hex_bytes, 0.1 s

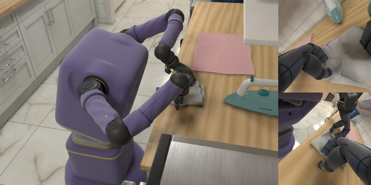R 119 813 972, -1 100 -5, 27 5 96, 28, tips 17 19 106, 26 62 107, 7 62 107. L 163 813 1117, 0 100 0, -99 0 -14, 29, tips 17 -18 106, 26 -63 106, 7 -63 106. Camera 1730, -4 61 79, 100 6 0

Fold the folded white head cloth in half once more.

800800800800800800AC98008008008008008008008008007FE7FE7F4800800800AA6800800800800800800800800800
